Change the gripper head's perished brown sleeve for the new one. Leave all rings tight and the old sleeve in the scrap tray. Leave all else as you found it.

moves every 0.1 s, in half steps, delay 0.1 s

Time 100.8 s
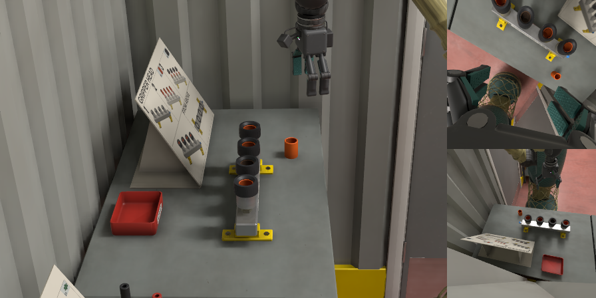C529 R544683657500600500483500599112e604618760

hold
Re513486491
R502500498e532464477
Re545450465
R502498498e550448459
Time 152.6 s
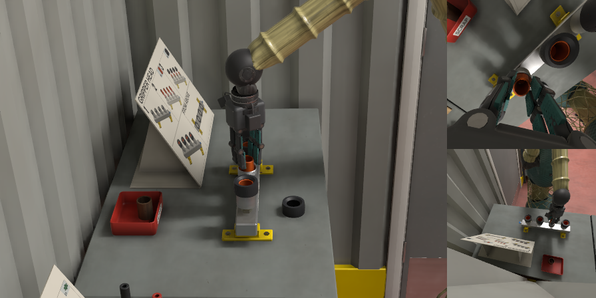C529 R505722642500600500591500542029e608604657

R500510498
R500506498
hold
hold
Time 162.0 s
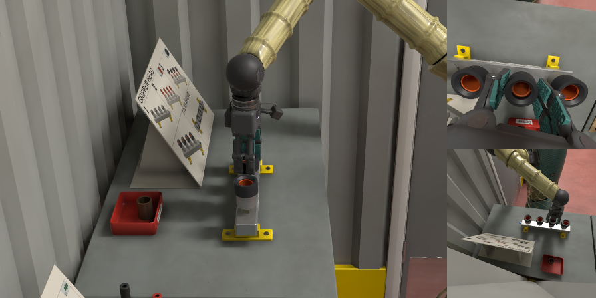C529 R505724641500600500474500403054e571631736

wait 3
R500500498500504500500
R500500498500520500500
R500502496500542500500
R500502498500572500500
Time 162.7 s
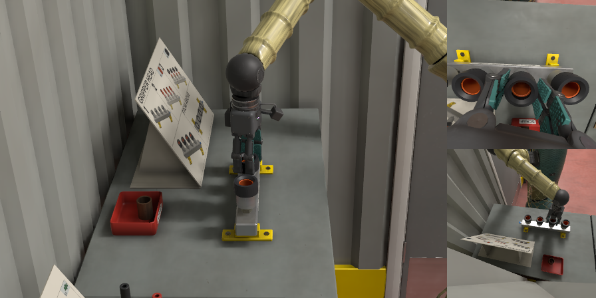C529 R505724641500600500459500409054e572629734

R502502498500598500500e524460463
R502502498500608500500
R502502498500608500500
R502502498500610500500
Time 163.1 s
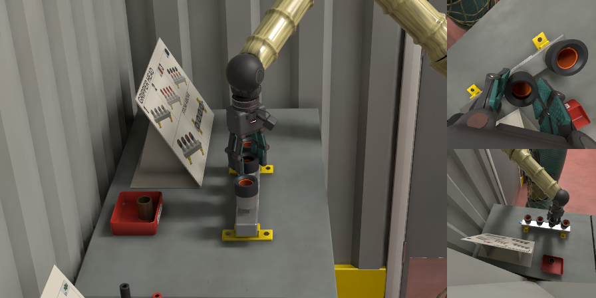C529 R505724641500600500407500464054e578619724

R502502498500610498500e533458442
R502502498500608498500
R504502498500608500500
R504502498500610498500
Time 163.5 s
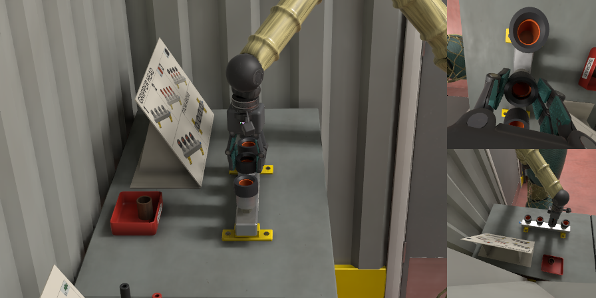C529 R505724641499600500410500544054e586610710

R504502498500610498500e536470428
R504502498498610498500
R506502498498608498500
R506502498498608498500
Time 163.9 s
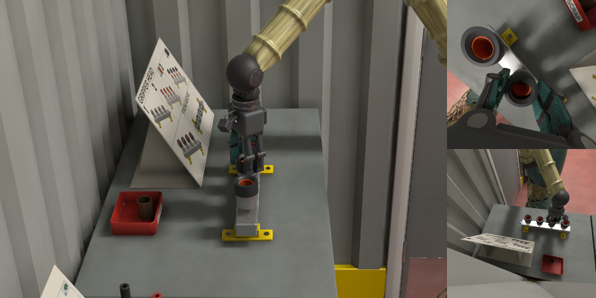C529 R505724642499600500472499596054e594604693

R506502496498610498500
R506504496498610498500
R506504496498608498500
R506504496498608500500e528504417
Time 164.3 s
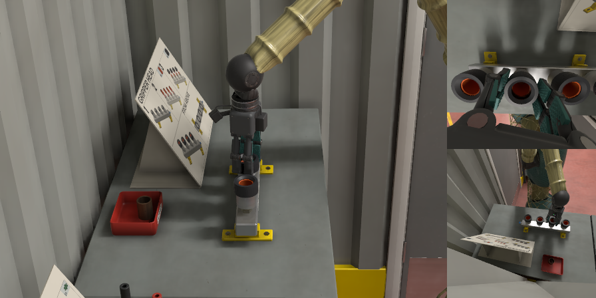C529 R505724642500600501552500585054e602602673

R506504496498610500500
R506504496498610500500
R504504494498606500500
R504504494498600500500e517514443
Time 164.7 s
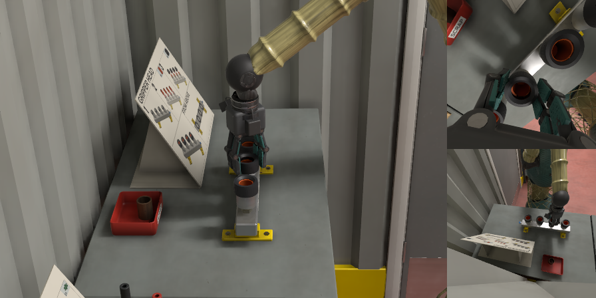C529 R505724642500600500598500520054e608605654

R504504494500596500500e507506478
R504504496498592500500e502502494
R502504496498590500500e502502494
R502504494500586500500e500500498
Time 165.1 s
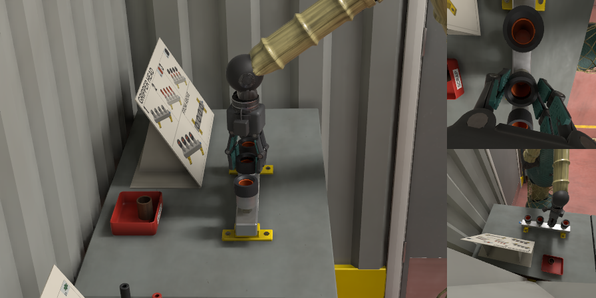C529 R505724642500600501587500451054e609606651

R502504494498574500500e498496508
R502504496498558500500e500498502
R502504496500530500500
hold
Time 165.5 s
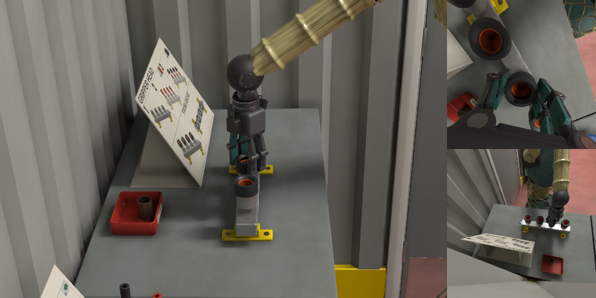C529 R505724642500600501559501420054e609606650

R502502496498502500500
hold
hold
R500500500500500500500
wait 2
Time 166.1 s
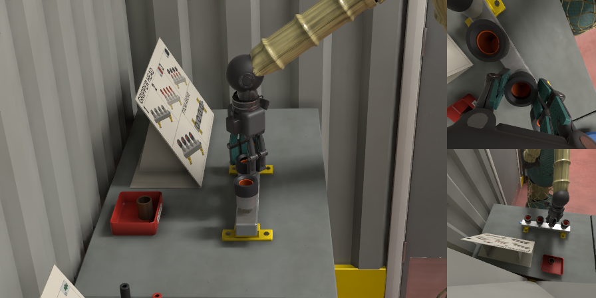C529 R505724642500600501558500419054e609606650

hold
R500502498500478500510
R502502496500452500500
R502502498500426500500
R500500500500404500500e474482585
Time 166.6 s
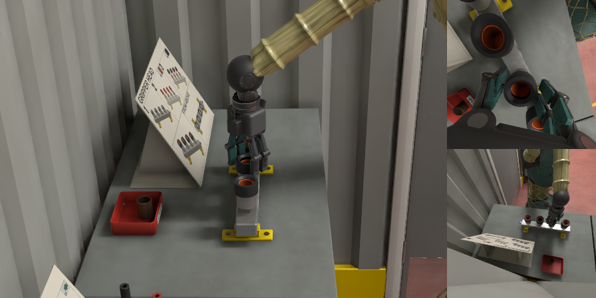C529 R505725642500600501576500435064e607605657

R500498500500394500500
R500500500500392500500
R500500498500392500500
R500498498500392500500e465502596
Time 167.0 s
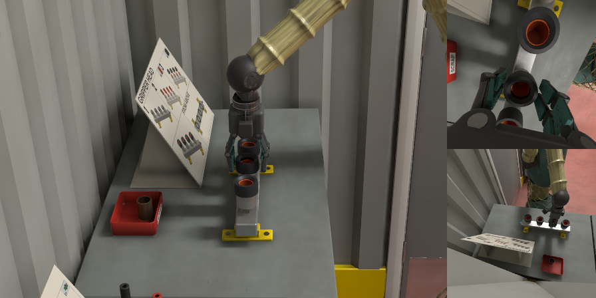C529 R505725642500600501599500511064e601602676

R500498502500392500500
R500500502500392500500
R502500498500392500500
R500500498500392500500e461526588
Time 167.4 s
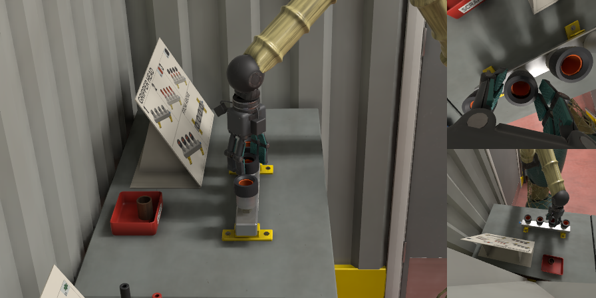C529 R505725642500600500559500581064e593605696

R500498500500392500500
R500500502500392500500
R502500498500392500500e460538576
R502500498500394500500
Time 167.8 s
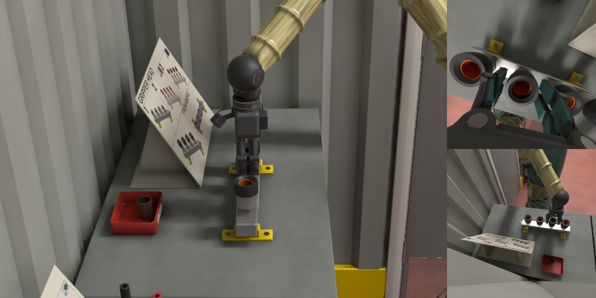C529 R505725641500600500480500598064e584612714

R500500502500392500500
R500500500500392500500e463548562
R500500498500392500500
R500500498500392500500
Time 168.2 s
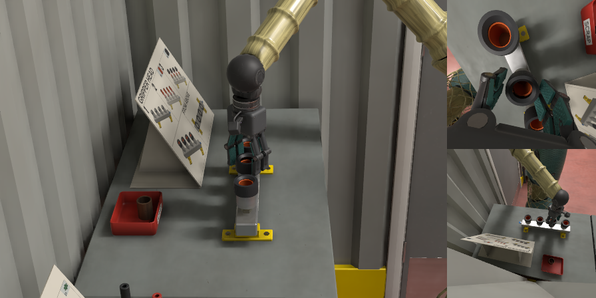C529 R505725641500600500414500552064e577622727

R500500498500392500500e468548544
R502500498500394500500
R500500500500392500500e472548537
R500500500500392500500
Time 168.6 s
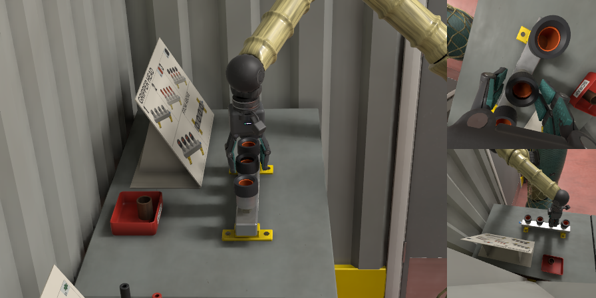C529 R505725641500600500404500472064e570632736

R500500500500392500500e476544529
R502500498500396500500
R502502498500412500500e481534519
R500500498500438500460
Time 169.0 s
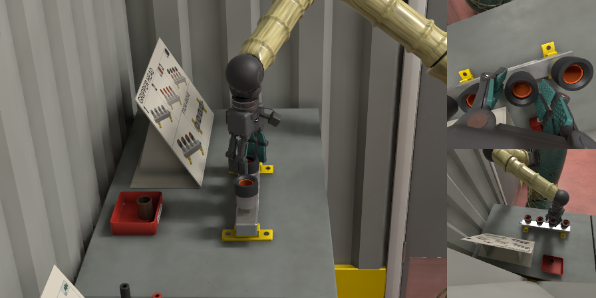C529 R505725641500600500453500412064e566641741

R500500500500486500460
R502500498500532500460
R502500498500572500490e513476487
R502500498500598500490
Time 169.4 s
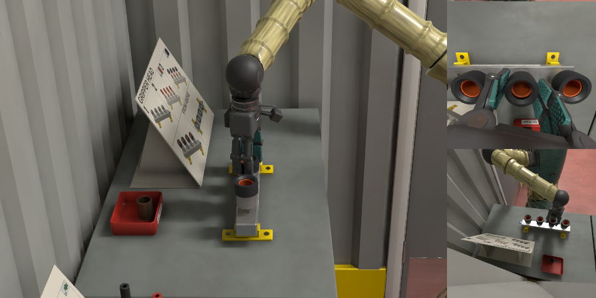C529 R505725641500600500453500412055e566639740

R502500498500608500490e521460475
R502500498500610500500
R502500500500610500500e526456467
R502500500500610500500
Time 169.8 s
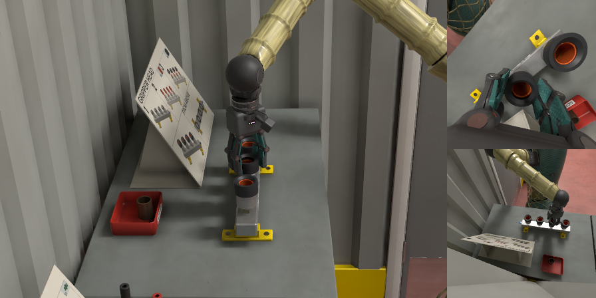C529 R505725641500600500404500473054e571630734

R502500500500610500500e528454459
R504500500500610500500
R504500500500610498500
R504500498500610498500e533456444
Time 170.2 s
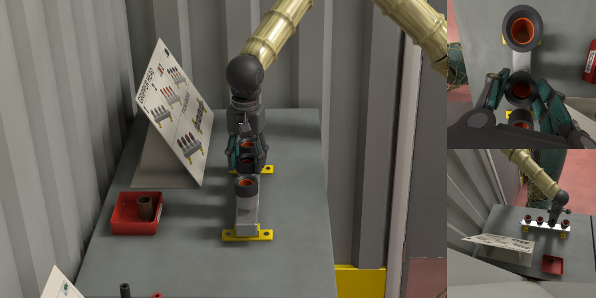C529 R505725641500600499415500553054e578619724

R504500498500610498500
R504500498500610498500e533460436
R504500498500610498500
R504500498498610498500
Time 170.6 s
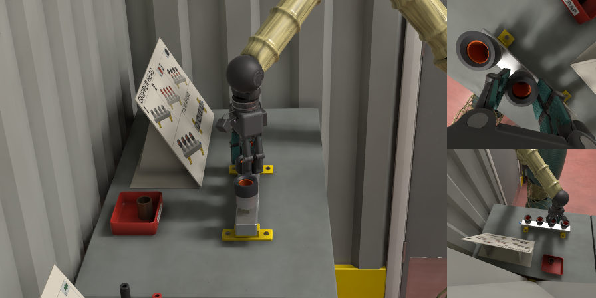C529 R505725642499600500482500598054e586610710

R504502498498610498500e536470426
R506502498498610498500
R506502498498610500500e536478420
R504502498498608500500
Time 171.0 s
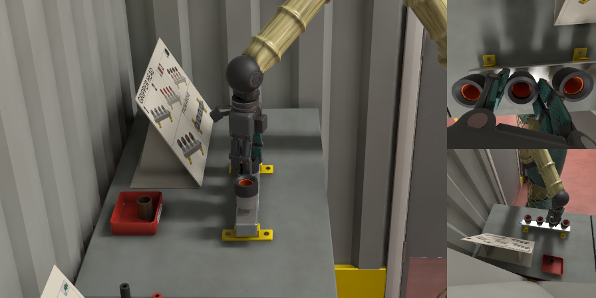C529 R505725642500600500561500580054e594604692

R504502498498610500500
R504502496500610500500e535492412
R504502496500610500500
R504502496500610500500
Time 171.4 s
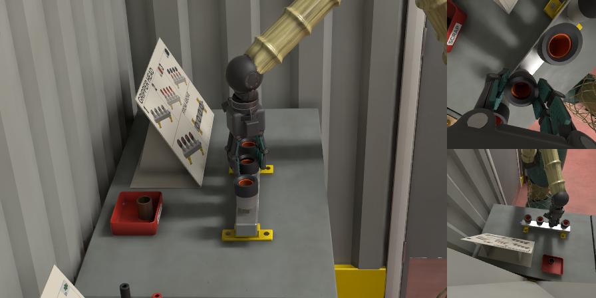C529 R505725642500600500600500509054e601603674

R504504496500610500500
R504504496500606500500e527514411
R502504496500588498500
R502504496500566498500
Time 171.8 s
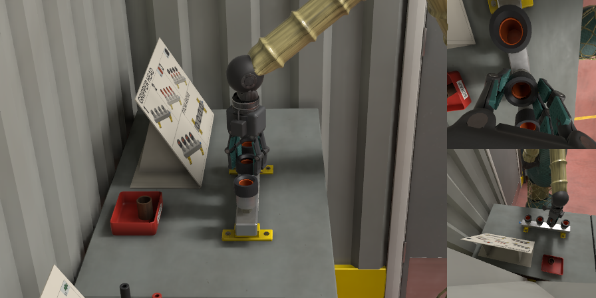C529 R505725642500600500576500435054e607605656

R502504496500536500500
R502502496500512500500
hold
hold
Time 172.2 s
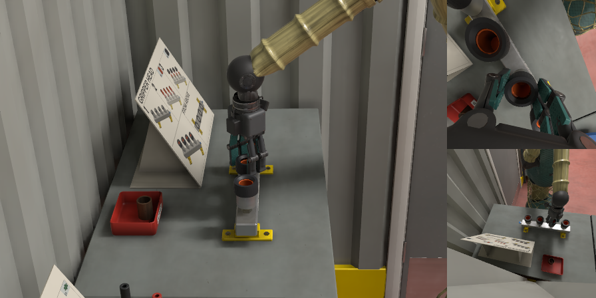C529 R505725642500600500559500419054e609606651

R500500498
hold
hold
hold
R500500500
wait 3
R500502498500480500510
R502502496500454500500
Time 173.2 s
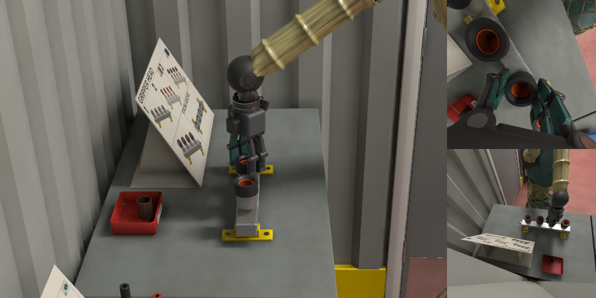C529 R505725642500600500561500421054e608606653

R502502496500426500500
R502502496500402500500e474486581
R502502498500392500500
R500500500500392500500e467492592
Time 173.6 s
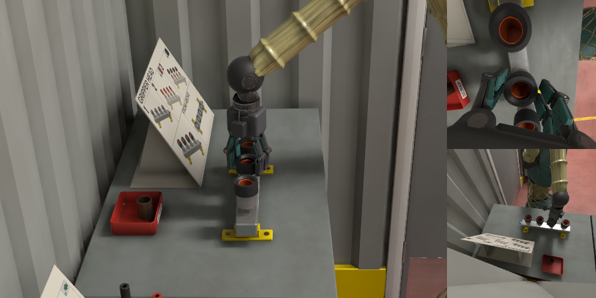C529 R505726642500600500595500470064e603603668

R500498500500392500500
R500498500500392500500e465504592
R500498500500392500500
R500500500500392500500e463514588
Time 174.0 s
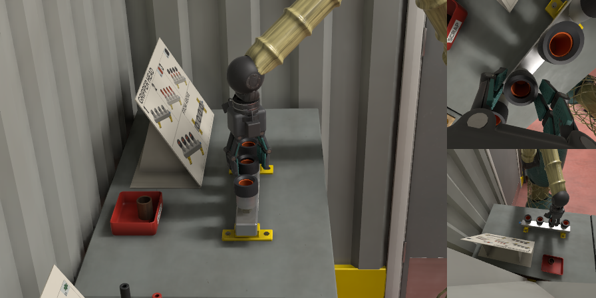C529 R505726642500600500587500550064e596603688

R500500500500392500500
R500500500500392500500e461524586
R500498500500394500500
R500500500500394500500e464534578
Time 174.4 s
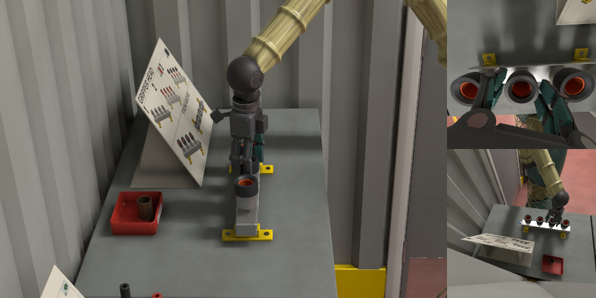C529 R505726642500600500521500598064e588608706

R500500498500394500500
R500500498500392500500
R502500500500392500500e462544568
R502500500500392500500
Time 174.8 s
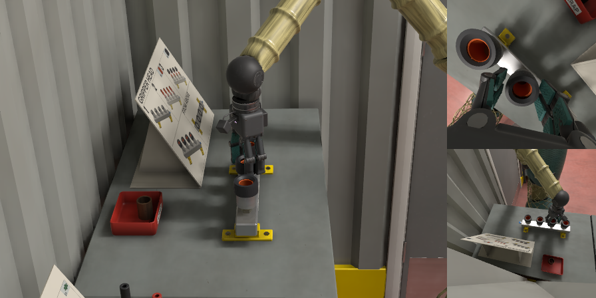C529 R505726641500600500443500582065e580617721

R500500500500392500500
R500500498500392500500e467550550
R502500498500392500500
R500502500500392500500
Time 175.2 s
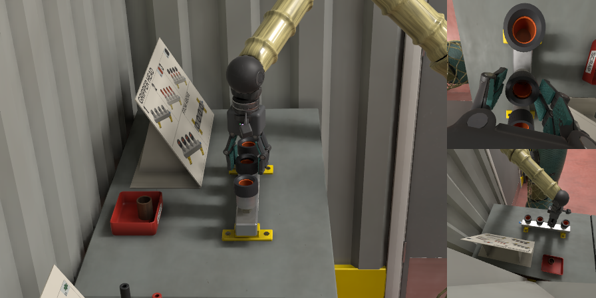C529 R505725641500600500401500513064e573627732

R500500498500392500500e472548537
R502500498500396500500
R500500500500414500500
R500500500500438500460
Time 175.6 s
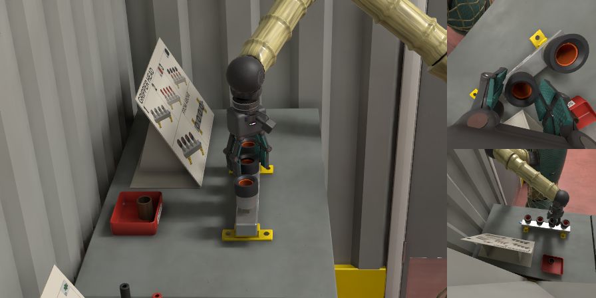C529 R505726641500600500421500439064e568636739

R502500498500484500460
R502500498500532500460e504492496
R502500498500572500490
R502500500500598498490
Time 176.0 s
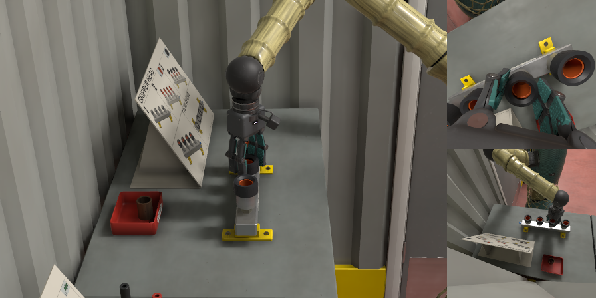C529 R505726641500600500421500439054e568635738

R502500500500608498490e524458469
R502500500500610500500
R504500500500610500500e528456459
R504500500500610498500
